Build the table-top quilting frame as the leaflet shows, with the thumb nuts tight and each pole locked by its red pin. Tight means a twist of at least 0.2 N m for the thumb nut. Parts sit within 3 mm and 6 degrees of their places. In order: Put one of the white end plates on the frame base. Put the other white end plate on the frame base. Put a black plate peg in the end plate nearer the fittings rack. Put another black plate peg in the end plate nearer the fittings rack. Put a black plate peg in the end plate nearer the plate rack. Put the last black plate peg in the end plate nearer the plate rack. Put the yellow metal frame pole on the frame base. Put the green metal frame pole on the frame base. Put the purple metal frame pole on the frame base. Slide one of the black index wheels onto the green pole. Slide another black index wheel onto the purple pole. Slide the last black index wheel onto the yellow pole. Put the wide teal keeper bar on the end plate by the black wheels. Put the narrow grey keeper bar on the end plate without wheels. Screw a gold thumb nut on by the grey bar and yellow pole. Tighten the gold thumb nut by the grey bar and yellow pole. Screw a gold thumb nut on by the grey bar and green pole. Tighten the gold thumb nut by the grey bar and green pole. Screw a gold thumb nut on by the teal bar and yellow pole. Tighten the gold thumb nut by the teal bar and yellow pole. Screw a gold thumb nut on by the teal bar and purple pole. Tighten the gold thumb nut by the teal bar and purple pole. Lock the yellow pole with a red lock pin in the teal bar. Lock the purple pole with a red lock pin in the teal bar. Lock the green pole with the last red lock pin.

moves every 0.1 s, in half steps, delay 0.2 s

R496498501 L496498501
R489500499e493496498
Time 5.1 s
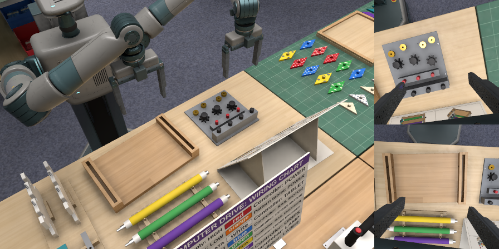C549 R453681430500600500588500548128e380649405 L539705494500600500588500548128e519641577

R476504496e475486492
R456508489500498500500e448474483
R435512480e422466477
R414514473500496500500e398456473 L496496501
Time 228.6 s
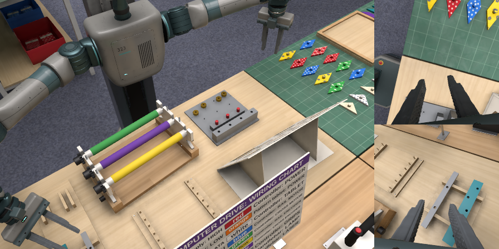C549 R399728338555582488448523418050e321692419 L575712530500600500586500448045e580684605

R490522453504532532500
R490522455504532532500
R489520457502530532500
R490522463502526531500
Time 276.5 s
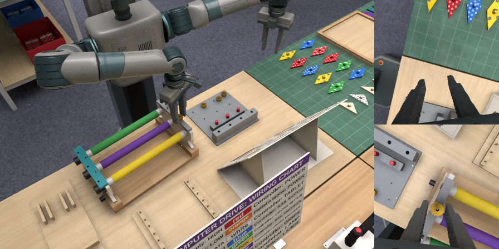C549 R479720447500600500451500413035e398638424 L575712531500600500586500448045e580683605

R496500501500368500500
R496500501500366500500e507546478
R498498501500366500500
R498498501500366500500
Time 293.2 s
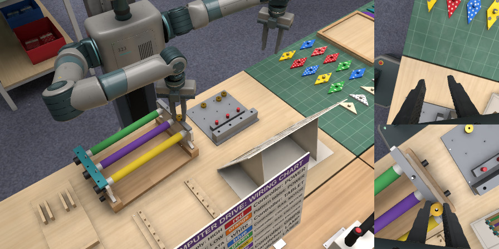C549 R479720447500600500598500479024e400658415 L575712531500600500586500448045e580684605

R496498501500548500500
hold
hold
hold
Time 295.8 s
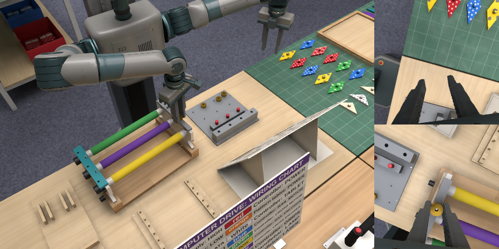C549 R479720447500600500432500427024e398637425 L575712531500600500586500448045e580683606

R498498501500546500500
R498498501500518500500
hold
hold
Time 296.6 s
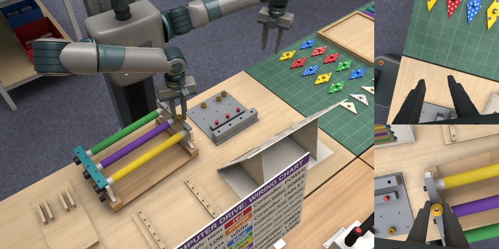C549 R479720447500600500403500475024e398630430 L575712531500600500586500448045e580683605

R496498501500624500500e515450550
R496498501500626500500
R496498501500620500500
R496498501500586500500
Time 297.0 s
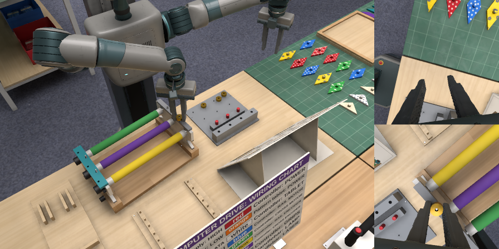C549 R479720447500600500404500527024e399625435 L575712531500600500586500448045e580683605

R496498501500548500500
hold
hold
hold
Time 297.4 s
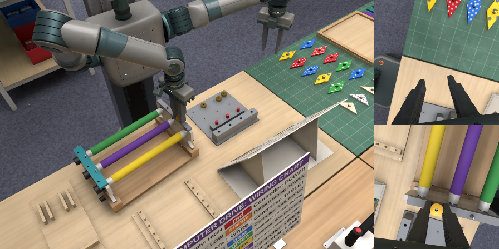C549 R479720447501600500432500573024e400618442 L575712531500600500586500448045e580683605

hold
R496498501501500502515
R496498501501500502511
hold
R498498501
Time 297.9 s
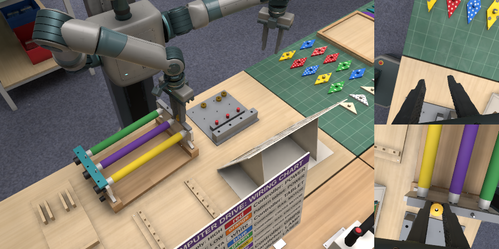C549 R479720447501600500434500575025e400618443 L575712531500600500586500448045e580683605

hold
hold
R498498501499478498500
R498498501499452498500
R496500501500418500500
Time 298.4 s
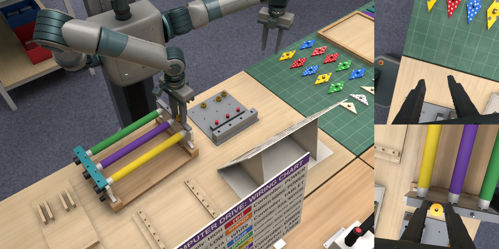C549 R479720447500600500434500575035e401618442 L575712531500600500586500448045e580683605

R496500501500392500500
R498500501500374500500
R498498501499366498500
R498498501499364498500e496554453
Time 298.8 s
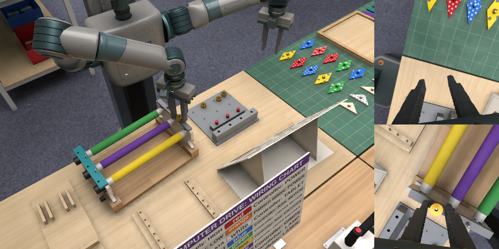C549 R479720447500600500410500544035e400622437 L575712531500600500586500448045e580683605

R496498501500364500500
R496498501500364500500
R497498503500364500500
R498500501500364500500
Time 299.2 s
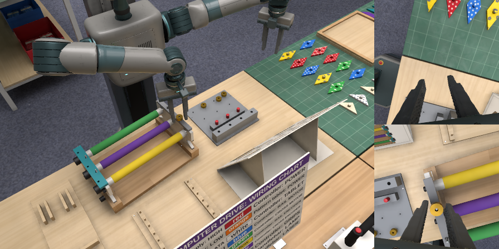C549 R479720447500600500405500469035e398631429 L575712531500600500586500448045e580683605

R498500501500364500500e503550470
R498498501500364500500
R498498501499364498500
R498498501499364498500
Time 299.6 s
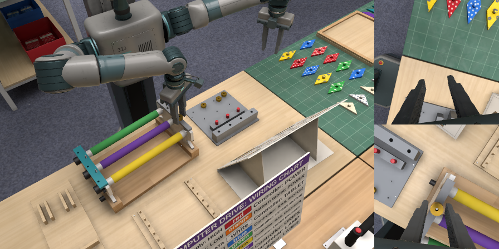C549 R479720447500600500455500411035e398640423 L575712531500600500586500448045e580683606

R496500501500364500500e507548478
R496498499500364500500
R496498501500364500500
R498498501500364500500e510542483
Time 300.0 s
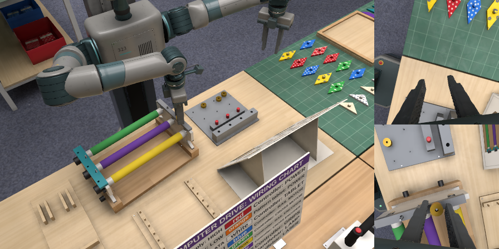C549 R479720447500600500531500405035e398648419 L575712531500600500586500448045e580684605

R496500501500364500500
R496498501500364500500
R496498501500364500500
R496498501500364500500e512538489
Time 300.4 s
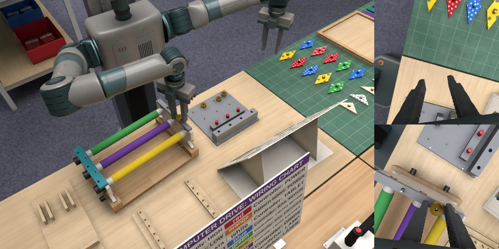C549 R479720447500600500589500455035e399655416 L575712531500600500586500448045e580683605

R498498501500364500500
R496498501498364501500
R498498501500364500500
R498500501500362500500e513534495
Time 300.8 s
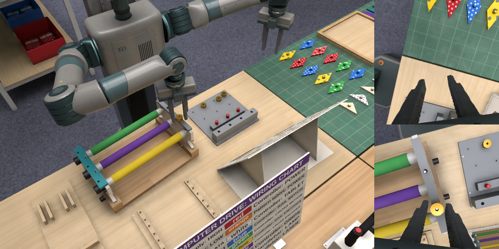C549 R479720447500600500595500531035e401662414 L575712531500600500586500448045e580683606

R498500501500366500500
R498498501499386498500
R496498501498410499500
R496498501498444501500
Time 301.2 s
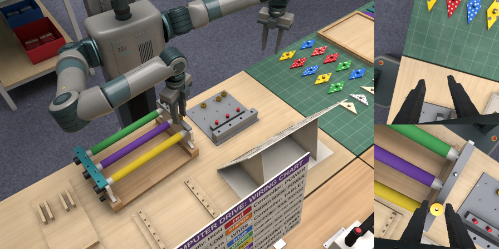C549 R479720447500600501545500589035e402668413 L575712531500600500586500448045e580683606

hold
hold
hold
hold
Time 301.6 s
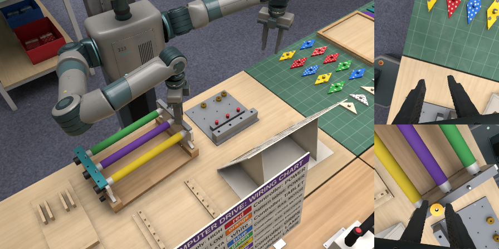C549 R479720447500600500507500600035e403670412 L575712531500600500586500448045e580683606

R498498501500500500484
hold
hold
hold
